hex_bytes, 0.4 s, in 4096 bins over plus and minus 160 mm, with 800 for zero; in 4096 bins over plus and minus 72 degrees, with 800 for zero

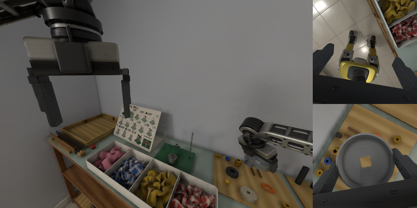R 462 382 375, 49 86 12, 25 0 -97, 95. L -119 79 184, 0 100 0, 96 0 29, 110. Base. Camera 1394, 0 30 95, 100 0 0

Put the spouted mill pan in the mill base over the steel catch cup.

61E5144D38807FB7263B2800800800800800800000800800800
